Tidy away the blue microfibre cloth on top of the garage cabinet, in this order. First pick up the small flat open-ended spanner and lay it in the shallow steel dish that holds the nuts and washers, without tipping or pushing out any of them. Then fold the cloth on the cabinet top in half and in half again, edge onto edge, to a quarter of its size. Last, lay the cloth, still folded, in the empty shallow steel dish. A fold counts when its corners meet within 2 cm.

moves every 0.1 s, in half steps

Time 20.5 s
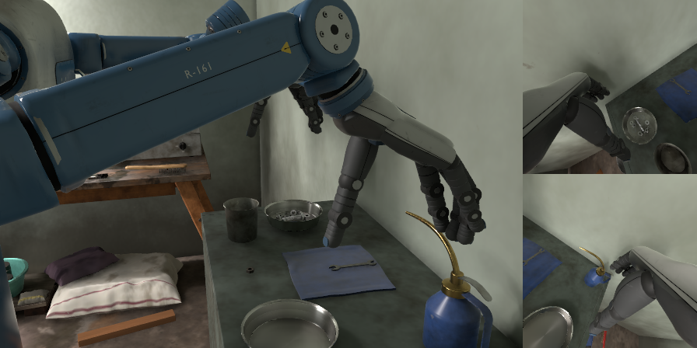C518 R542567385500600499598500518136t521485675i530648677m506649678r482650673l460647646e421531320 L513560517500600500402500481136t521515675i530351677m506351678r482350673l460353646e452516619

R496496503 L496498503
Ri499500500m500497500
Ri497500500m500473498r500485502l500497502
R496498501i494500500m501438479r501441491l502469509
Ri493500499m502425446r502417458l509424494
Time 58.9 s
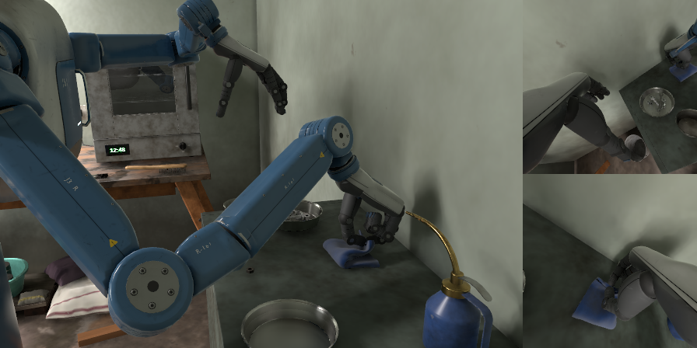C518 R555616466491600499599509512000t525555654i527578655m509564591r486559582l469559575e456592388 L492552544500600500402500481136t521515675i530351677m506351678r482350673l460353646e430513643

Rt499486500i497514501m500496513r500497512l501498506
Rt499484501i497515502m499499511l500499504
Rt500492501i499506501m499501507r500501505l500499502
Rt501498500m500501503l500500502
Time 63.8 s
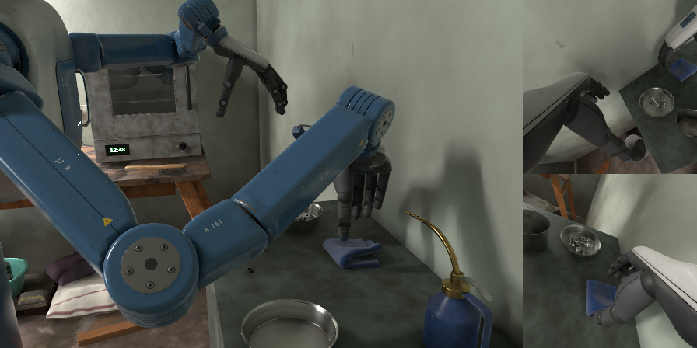C518 R544599466496600497528504596100t521505677i529626678m506627678r482625673l460633653e461578376 L492552543500600500402500481136t521515675i530351677m506351678r482350673l460353646e430513643

R499500506496550503500t500504500i500496500m500495500r500496500l501491502
R499502506494550503500t500503500i500497500m500497500l500495501
R502504508494548501500t500499500i501500500m499500500l500496500
R503504507494548501500t500507500i500495500m500498500
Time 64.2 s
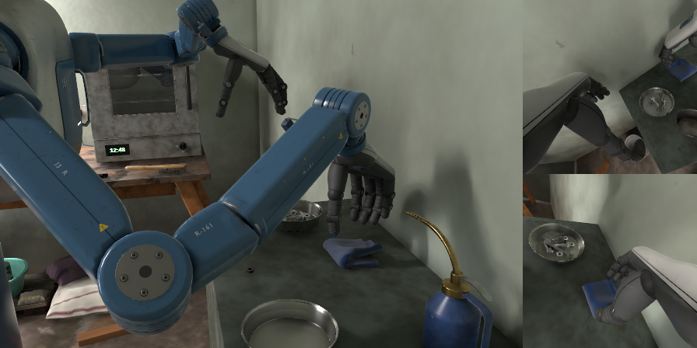C518 R545600467492600496565508576086t522512677i530619678m506619678r482619673l461623655e459581376 L492552543500600500402500481136t521515675i530351677m506351678r482350673l460353646e430513643

R506506509494550503500t500501500i500499500m500499500l500499500
R510508510494550503500t500501500i500499500
R519514513494548501500t500499500i500502500
R527520515494546501500i500501500
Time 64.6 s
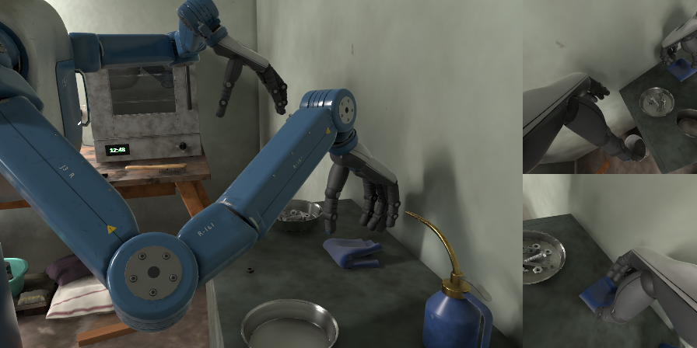C518 R547602469488599497586512550082t521514677i530617678m506618678r482619673l461622655e460583381 L492552543500600500402500481136t521515675i530351677m506351678r482350673l460353646e430513643

R528520517494542501500
R525518513494536501500
R520512508496526501500
R511508506496518501500
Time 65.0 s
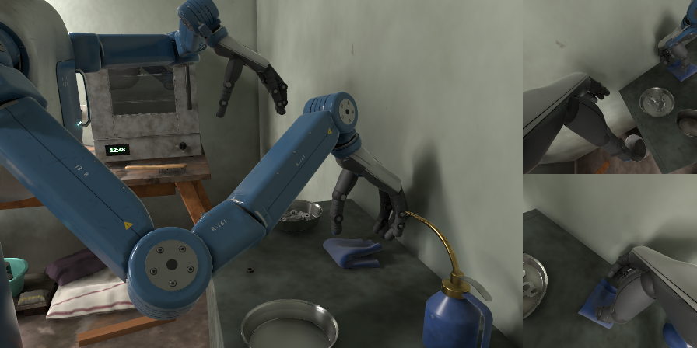C518 R553607472485599498597515521083t521514677i530618678m506618678r482619673l461622655e463585390 L492552544500600500402500481136t521515675i530351677m506351678r482350673l460353646e430513643

R504504501
hold
R498496500500500498500
R498496500
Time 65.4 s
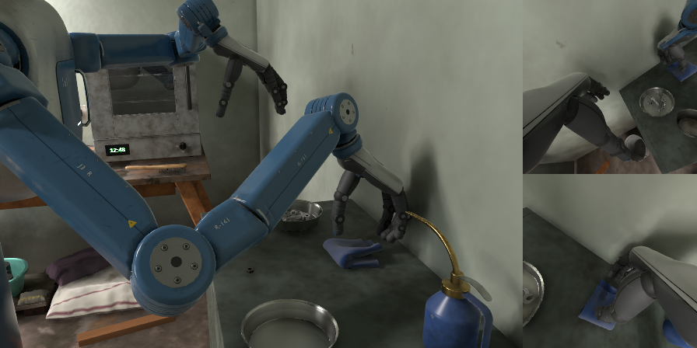C518 R554607472485599497597515517083t521514677i530618678m506618678r482619673l461622655e464585392 L492552544500600500402500481136t521515675i530351677m506351678r482350673l460353646e430513643

R498498500
R498500500
R498508500
R498516498
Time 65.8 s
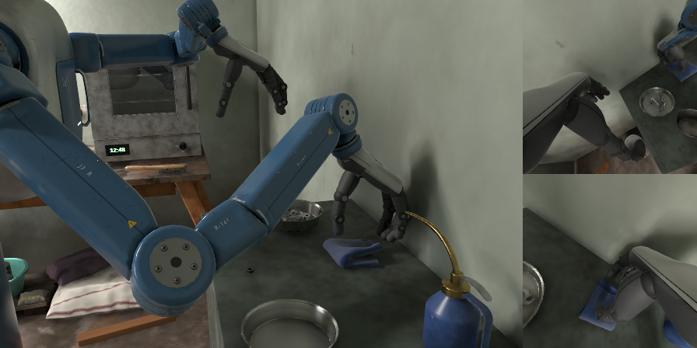C518 R554608473485599497598515517083t521514677i530618678m506618678r482619673l461622655e463586392 L492552544500600500402500481136t521515675i530351677m506351678r482350673l460353646e430513643

R498522498
R498522498
R498522500
R498518500
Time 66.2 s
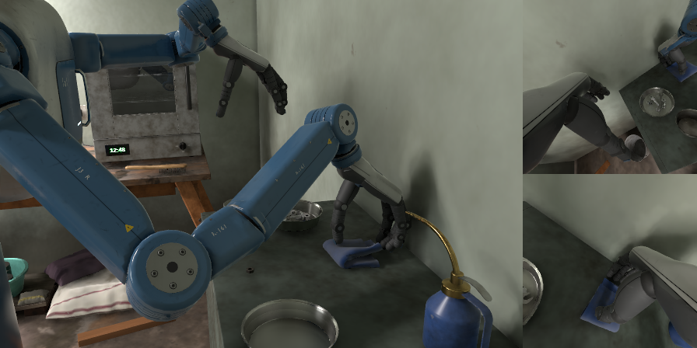C518 R554613473485599497597515517083t521514677i530618678m506618678r482619673l461622655e462587392 L492552544500600500402500481136t521515675i530351677m506351678r482350673l460353646e430513643

R498510498
R498502498
hold
hold
R494498499t500503500i500497500m500497500r500497500l500497500
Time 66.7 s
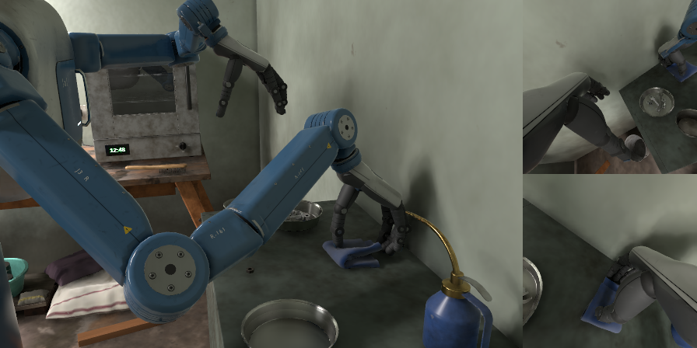C518 R554615473485599497597515517083t521514677i530618678m506618678r482619673l461622655e461588392 L492552544500600500402500481136t521515675i530351677m506351678r482350673l460353646e430513643

R491498498t500504500i500495500m500495500r500495500l500496500
R489498498t500505500i500495500m500495500r500495500l500496500
R489496498t500504500i500495500m500495500r500495500l500496500
R491496498t500504500i500496500m500496500r500496500l500496500
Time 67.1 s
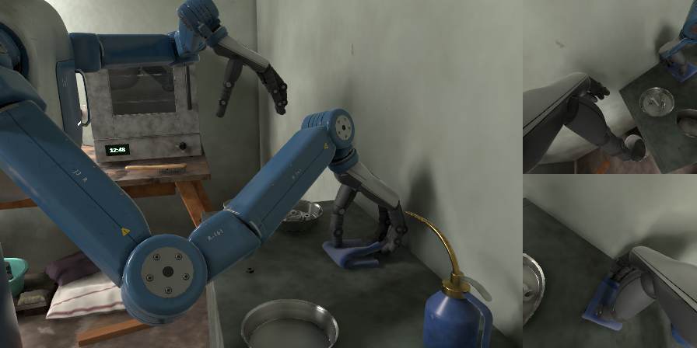C518 R552615472486599497598515516072t522519677i530612678m506612678r483613673l461617655e460588391 L492552544500600500402500481136t521515675i530351677m506351678r482350673l460353646e430513643

R492498500t500504500l500497500
R494498499t500511498i500494499m500497499r500495500l500495500
Rt501523496i500488498m500494498r500494500l500493500
Rt501522496i500487498m500493499r500493500l500493500
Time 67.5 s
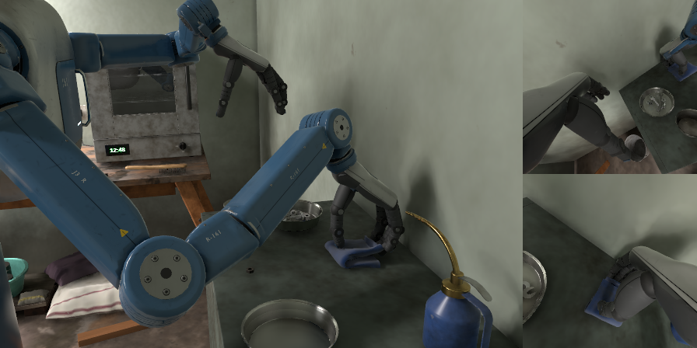C518 R551615472485599497598515517052t522532675i530604677m506607677r483607673l461610655e460589390 L492552544500600500402500481136t521515675i530351677m506351678r482350673l460353646e430513643

Rt500510499i500493500m500494500r500494500l500494500
Rt500499501m500495500r500493500l500493500
R498498500t499495502m500496501r500493500l500493500
Rt499495502r500494500l500494500
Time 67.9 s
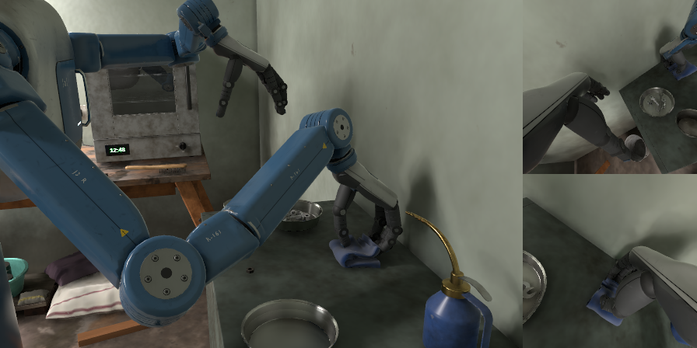C518 R552615472485599497597515517037t522540675i530597677m506600677r483598673l461601655e460589390 L492552544500600500402500481136t521515675i530351677m506351678r482350673l460353646e430513643

Rm500498501r500496500l500496500
Rt500497501r500497500l500497500
Ri500499501
Rm500499500r500498500l500498500
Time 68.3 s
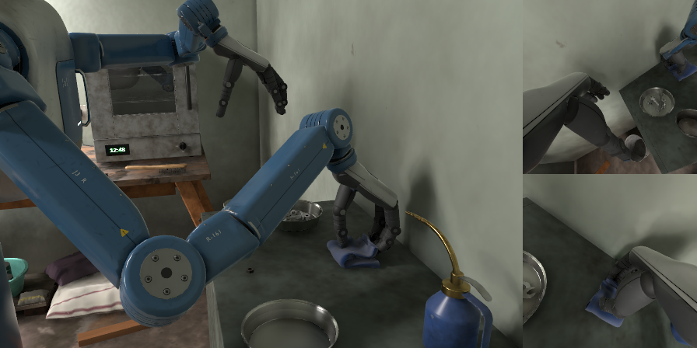C518 R552615472485599497597515517040t522537676i530597677m506598678r483594673l461597655e460589390 L492552544500600500402500481136t521515675i530351677m506351678r482350673l460353646e430513643

Rt500497500i500501500m500501500r500501500l500501500
Rt500492500i500508500m500507500r500509500l500509500
Rt500487500i500514500m500512500r500517500l500517500
Rt500488500i500513500m500512500r500517500l501516500
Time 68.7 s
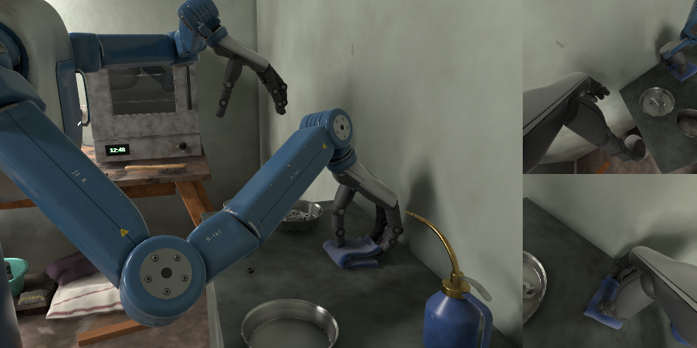C518 R552615472485599497597515517060t522526676i530607678m506607678r483606673l460610656e460589390 L492552544500600500402500481136t521515675i530351677m506351678r482350673l460353646e430513643

Rt500490501
Rt500494501
Rt500498500
Rt500501500
hold
Rt500501500
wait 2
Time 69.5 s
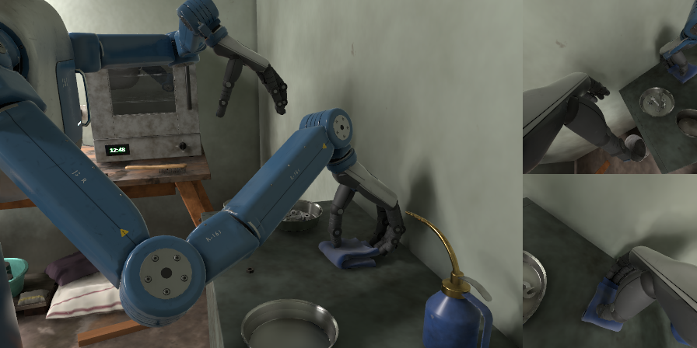C518 R552615472485599497597515517071t521520677i530612678m506612678r483613673l461615655e460589390 L492552544500600500402500481136t521515675i530351677m506351678r482350673l460353646e430513643

R500490500
R500480500
R496470501500500498500
R488466502500502498500
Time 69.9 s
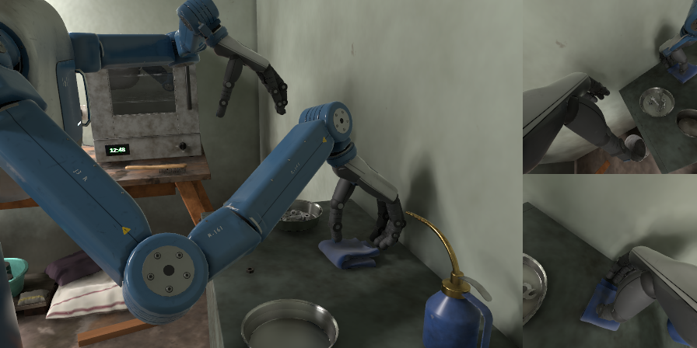C518 R551611472486599497598514516070t521521677i530612678m506612678r483613673l461615655e461588390 L492552544500600500402500481136t521515675i530351677m506351678r482350673l460353646e430513643

R484464503501502496500
R484466503
R490480500
hold
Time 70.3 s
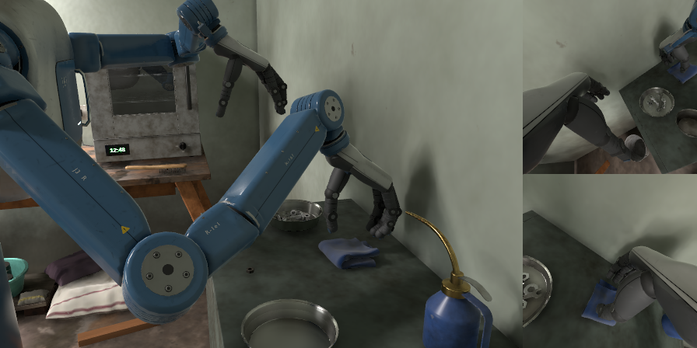C518 R549605473488599498598512516070t521521677i530612678m506612678r483613673l461615655e461587390 L492552544500600500402500481136t521515675i530351677m506351678r482350673l460353646e430513643

hold
R498498500500502500500
hold
hold
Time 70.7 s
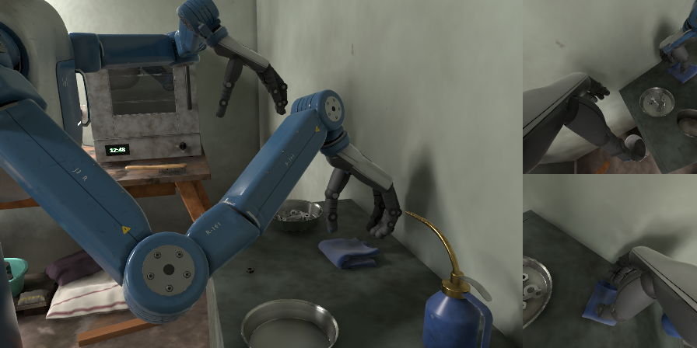C518 R549606473488599498598512515070t521521677i530612678m506612678r483613673l461615655e461587390 L492552544500600500402500481136t521515675i530351677m506351678r482350673l460353646e430513643

hold
Rt500496501i500505502m500493497r500498499
Rt500485502i497516503m500471483r500479492l501491499
Rt500474501i494528500m502454456r502453468l504465489
Rt500471498i493526497m503461444r503451441l509443461
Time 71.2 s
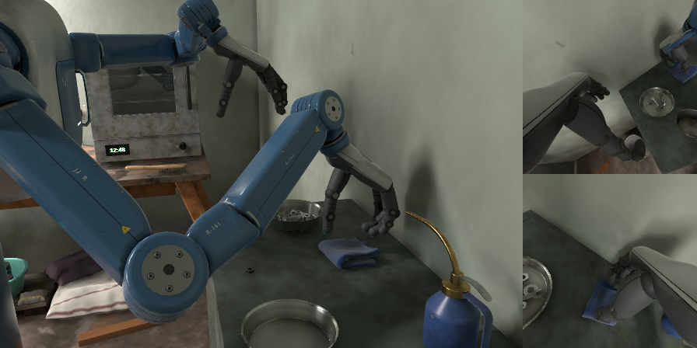C518 R549606473488599498598512515080t521504679i526631680m506579656r484586660l463599653e461587390 L492552544500600500402500481136t521515675i530351677m506351678r482350673l460353646e430513643

Rt500480497i495518496m502482455r500473439l506456439
Rr501492464l503481449
Rm500498491r501499487l500498472
Rm500501494r501500496l501500491
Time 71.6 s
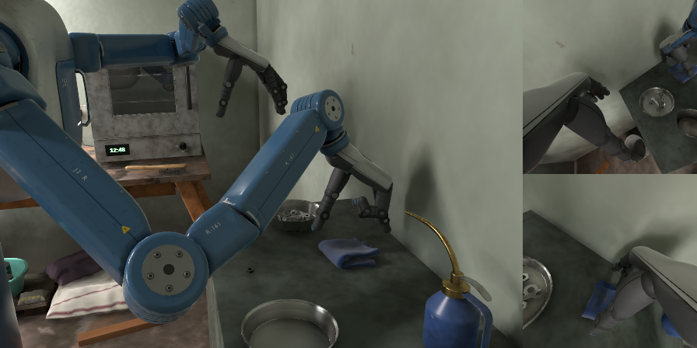C518 R549606473488599498598512515098t521485675i522646677m508561611r485557601l469555591e461587390 L492552544500600500402500481136t521515675i530351677m506351678r482350673l460353646e430513643

Rr501500497l501501496
Rr500500497l501501498
Rr500500497
Rr500500497
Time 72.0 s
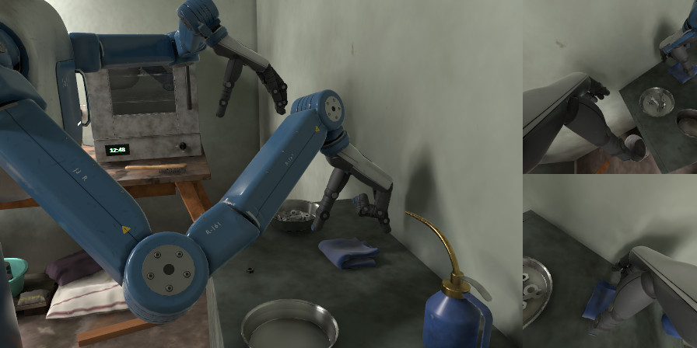C518 R549606473488599498598512515099t521484675i522646677m508562606r486557595l470555585e461587390 L492552544500600500402500481136t521515675i530351677m506351678r482350673l460353646e430513643

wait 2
Rr500500499
hold
Rt500506502i500498501
Rt500509501i500494501
R500500500t500512501i500491501
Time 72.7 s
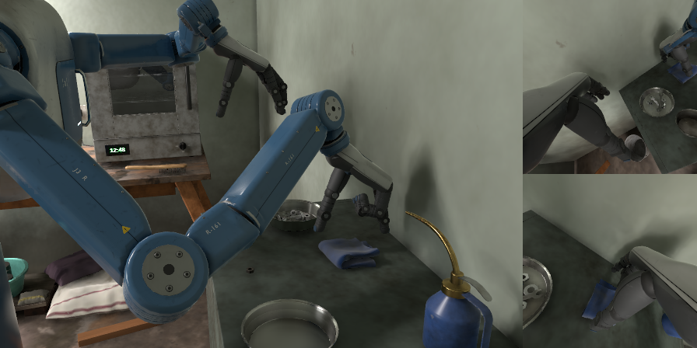C518 R549606473488599498598512515091t521490677i522643678m508562606r486557594l470555585e461587390 L492552544500600500402500481136t521515675i530351677m506351678r482350673l460353646e430513643

R500500500500500502500t500511500i500491500
R500500500t500510500i500491500
R500500500t500510500i500491500
R500500500498500500500t500510500i500490500
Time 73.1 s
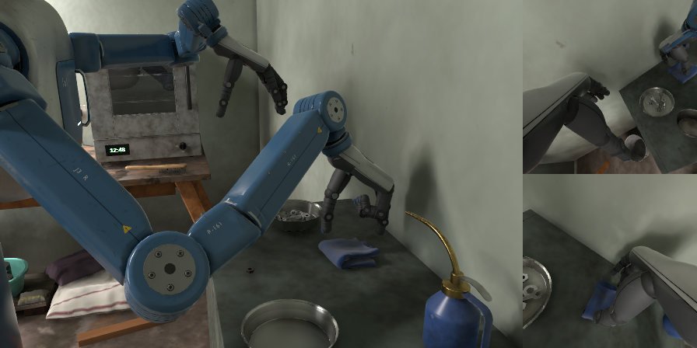C518 R550606473487599498598513515068t522506677i522629678m508562606r486557594l470555585e461587391 L492552544500600500402500481136t521515675i530351677m506351678r482350673l460353646e430513643

R500500500498500502500t500511500i500490500
R500500500t500510500i500490500
Rt500509499i499490499
R500500498t500509495i500489493
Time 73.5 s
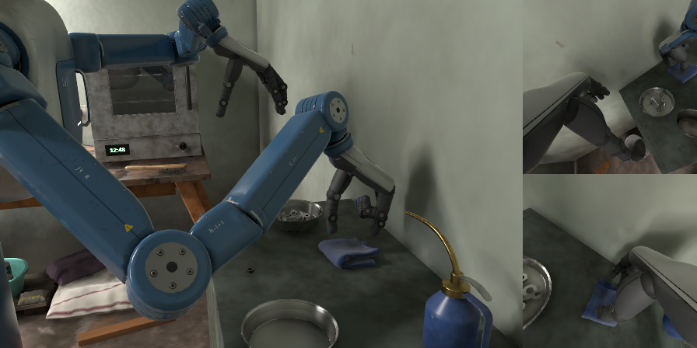C518 R550607473486599498598515515051t522517677i521617678m508562606r486557594l470555585e462587391 L492552544500600500402500481136t521515675i530351677m506351678r482350673l460353646e430513643

R500500500500500502500t500509489i500489487
R500502500t501509483i502491483
R502502500t500504490i502492486
R502504500t501503492i502491492
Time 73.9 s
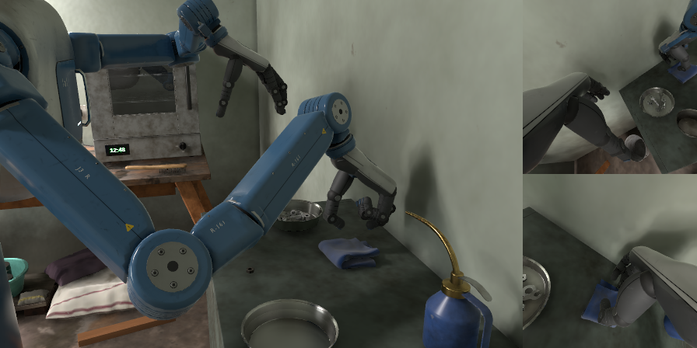C518 R550608473485599498598516515032t522529661i523602659m508562606r486557594l470555585e462587392 L492552544500600500402500481136t521515675i530351677m506351678r482350673l460353646e430513643

R504504501500500502500t501505494i501491498
R504504501t501508495i501490500
R504504501t501510497i500495500
R504506501498500500500t501508499i500494499
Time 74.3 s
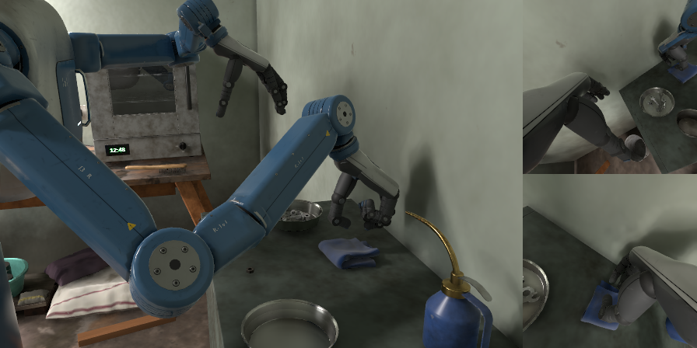C518 R552609473483599498597517515017t524539655i524591657m508562606r486557594l470555585e463587393 L492552544500600500402500481136t521515675i530351677m506351678r482350673l460353646e430513643

R504506499498500502500t501506500
R504504499t501502500
R504506501t500501500i500498500
R504506501500500500500t500502500
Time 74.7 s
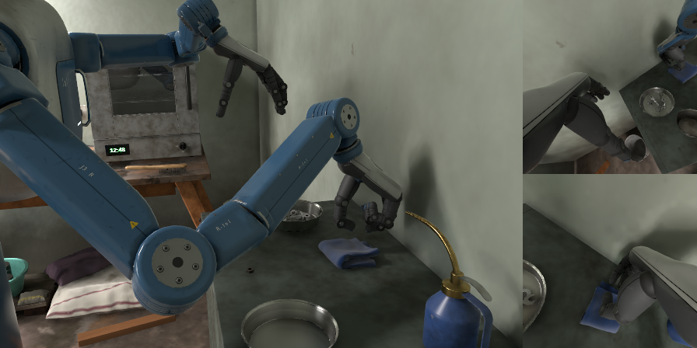C518 R553611473482598497597518515011t524543655i525589657m508562606r486557594l470555585e463586394 L492552544500600500402500481136t521515675i530351677m506351678r482350673l460353646e430513643

R506506501t500504500
R506504501500500502500t501503498i501496498m500500499r500500499l500500499
R504504501t500500499i500498500m501500500l500500499
R504504501t500500499i500499500
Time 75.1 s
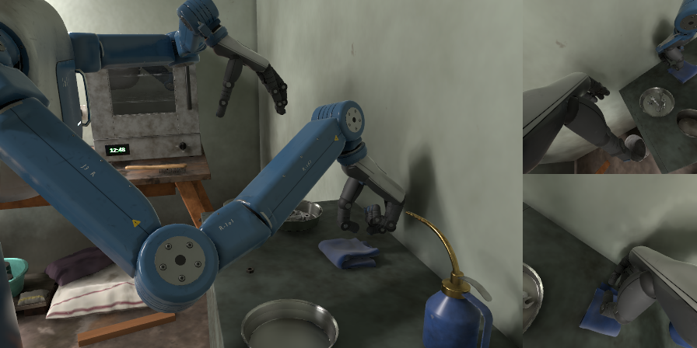C518 R555612474480598497597520515007t525546654i525586656m509562605r486557594l470555584e464586395 L492552544500600500402500481136t521515675i530351677m506351678r482350673l460353646e430513643

R504504501500500500500t500505499i501495498m500500498r500500498l500500498
R506504501t500501501i500501500m499500500r500500501l500500501
R506504501500500500500i500501500r500500501
R506506499500500502500
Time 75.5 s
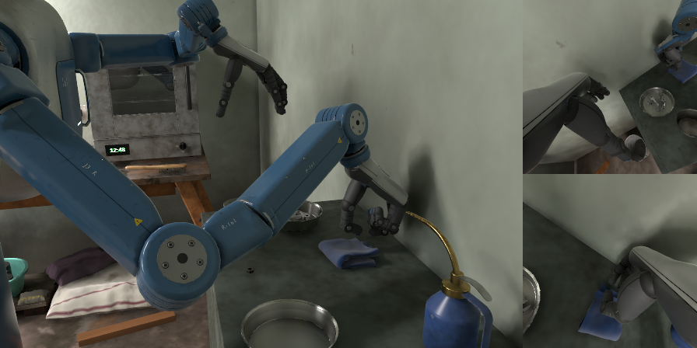C518 R556614474480598497597521515006t525547654i525586656m509562605r486557594l469555585e465586396 L492552544500600500402500481136t521515675i530351677m506351678r482350673l460353646e430513643

R502502500m500500501
hold
hold
hold
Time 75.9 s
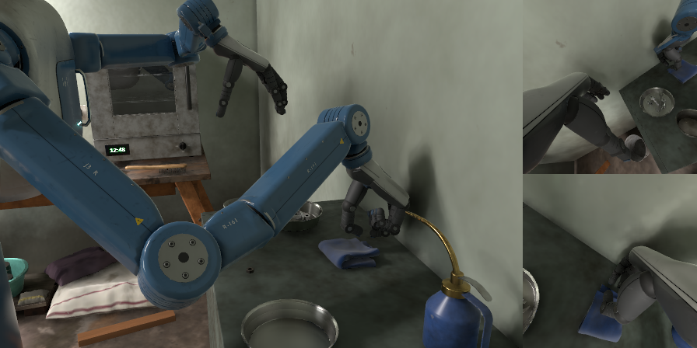C518 R557614474479598497597521515006t525546655i526587656m509562606r486557594l469555585e465586397 L492552544500600500402500481136t521515675i530351677m506351678r482350673l460353646e430513643

R500510498
R500524498
R500530498
R500526500
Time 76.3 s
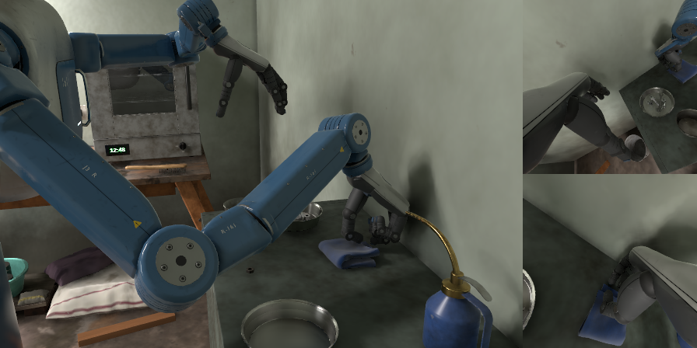C518 R557619474479598497597521515007t525546655i525587656m509562606r486557594l469555585e464587397 L492552544500600500402500481136t521515675i530351677m506351678r482350673l460353646e430513643

R500514500
hold
hold
hold
R498504498
